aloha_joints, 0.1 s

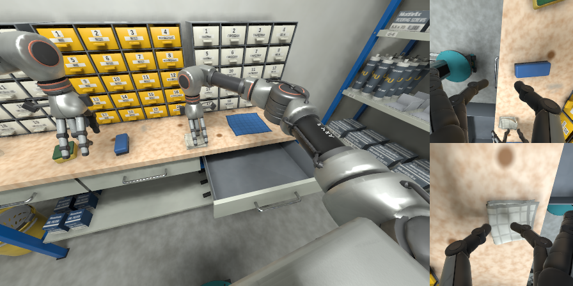R joints 93 20 -88 58 -89 94 40, 671 -134 904, 0 1 -100, -100 4 0, 34, tips 0 -28 145, 23 102 129, 0 24 147, -23 103 129. L joints 118 33 -114 72 -66 90 28, 620 224 1014, 0 0 -100, 99 -11 0, 46, tips 0 33 145, 23 -102 129, 0 -31 147, -23 -103 129. Torso joints 571. Base. Camera 129 -29 1309, 70 -26 -66, -35 -94 0
[2.058, 0.572, -1.982, 1.252, -1.151, 1.578, 0.488, 0.36, 0.000, 0.033, 0.145, 0.023, -0.102, 0.129, 0.000, -0.031, 0.147, -0.023, -0.103, 0.129, 1.631, 0.357, -1.538, 1.008, -1.546, 1.641, 0.691, 0.27, 0.000, -0.028, 0.145, 0.023, 0.102, 0.129, 0.000, 0.024, 0.147, -0.023, 0.103, 0.129, 0.571, 0.000, 0.000, 0.000]

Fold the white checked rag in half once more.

[2.058, 0.572, -1.982, 1.252, -1.151, 1.578, 0.488, 0.36, 0.000, 0.033, 0.145, 0.023, -0.103, 0.129, 0.000, -0.031, 0.146, -0.023, -0.102, 0.129, 1.634, 0.320, -1.539, 0.945, -1.547, 1.643, 0.683, 0.20, 0.000, -0.024, 0.145, 0.023, 0.102, 0.128, 0.000, 0.022, 0.147, -0.023, 0.103, 0.130, 0.571, 0.000, 0.000, 0.000]
